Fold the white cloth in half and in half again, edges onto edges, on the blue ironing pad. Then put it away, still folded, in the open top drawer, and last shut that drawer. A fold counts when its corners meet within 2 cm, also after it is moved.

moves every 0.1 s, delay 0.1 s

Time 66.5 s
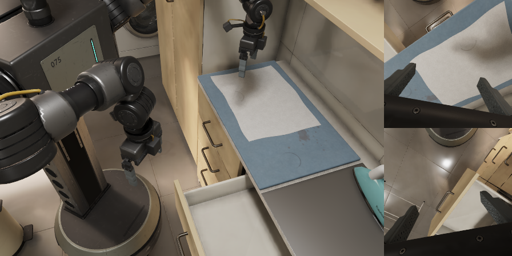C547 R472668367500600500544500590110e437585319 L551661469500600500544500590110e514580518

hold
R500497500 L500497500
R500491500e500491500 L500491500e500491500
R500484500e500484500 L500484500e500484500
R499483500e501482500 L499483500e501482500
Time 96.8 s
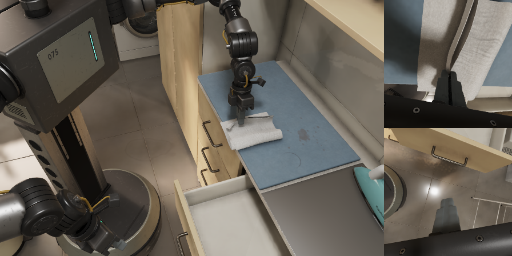C547 R459696325543590505568472433000e384613285 L547706444506597478528478407002e527610512

hold
hold
hold
L499497502499499499500
L498494504498499499500
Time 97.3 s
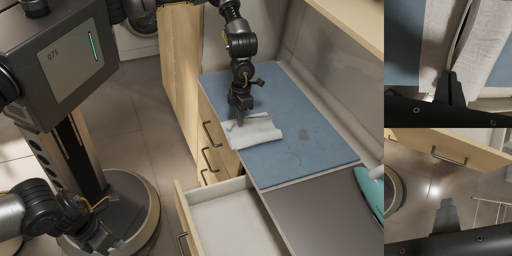C547 R459696325543590505568472433000e384613285 L547707445506597478528477407002e527610512

L497492506497498498500
L496492506497498498500
L496497506496498498500
L497503505496499499500
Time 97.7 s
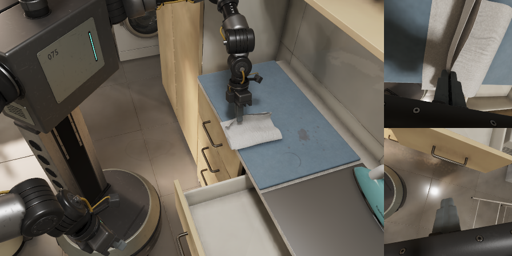C547 R459696325543590505569472433000e384613285 L546705446508597476530474408002e526609517

L498507504497499499500
L499507502
L499505501499499500500
L500502501499500500500
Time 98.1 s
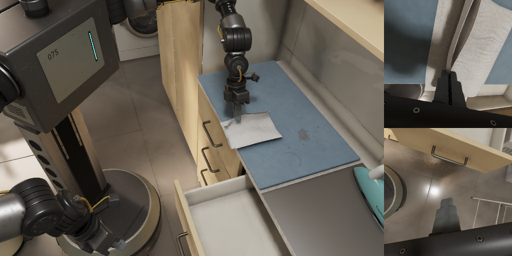C547 R459696325543590505568472433000e384613285 L545706448510595471531470410002e525612521

hold
L500499500
hold
hold
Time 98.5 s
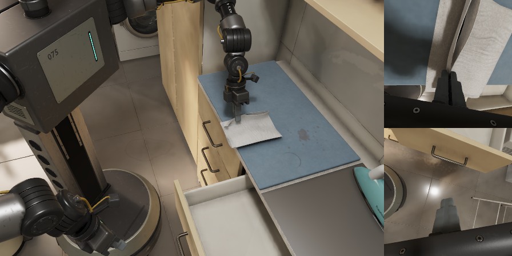C547 R459696325543590505568472433000e384613285 L545707448510595471531469410002e525612522

L500500500
L500500500500500500526
hold
hold
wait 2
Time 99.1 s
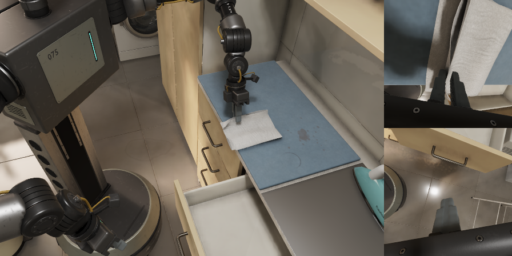C547 R459696325543590505568472433000e384613285 L545707448510595471531469410017e525612522

hold
L500499501
L499493502
L498485504501500500500
